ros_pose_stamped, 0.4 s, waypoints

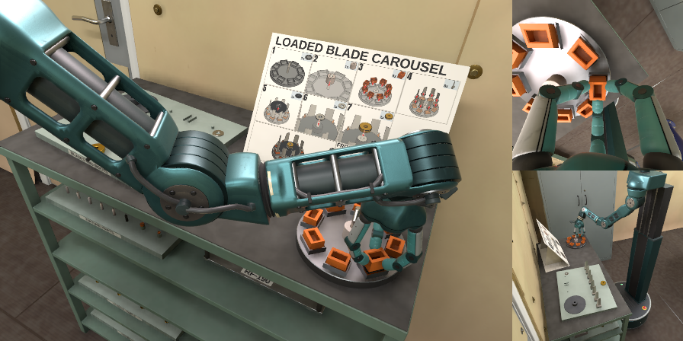R 292 -477 55, 1 0 -100, -100 -7 -1, 26, tips 0 -22 152, 19 11 152, -18 10 152. Base. Camera -165 -396 523, 77 22 -59, 30 -95 4
pose: {position: {x: 0.2921, y: -0.4770, z: 0.0554}, orientation: {x: -0.731, y: 0.683, z: -0.003, w: 0.002}}
gripper: {position: 0.0261}
thumb: {thumb_x: 0.0000, thumb_y: -0.0218, thumb_z: 0.1517}
index: {index_x: 0.0189, index_y: 0.0109, index_z: 0.1516}
middle: {middle_x: -0.0177, middle_y: 0.0102, middle_z: 0.1517}
base: {forward: 0.0000, left: 0.0000, turn_left: 0.000}

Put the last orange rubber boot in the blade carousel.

pose: {position: {x: 0.2910, y: -0.4766, z: 0.0443}, orientation: {x: -0.731, y: 0.682, z: -0.006, w: 0.002}}
gripper: {position: 0.0106}
thumb: {thumb_x: 0.0000, thumb_y: -0.0135, thumb_z: 0.1486}
index: {index_x: 0.0078, index_y: 0.0019, index_z: 0.1465}
middle: {middle_x: -0.0068, middle_y: 0.0033, middle_z: 0.1469}
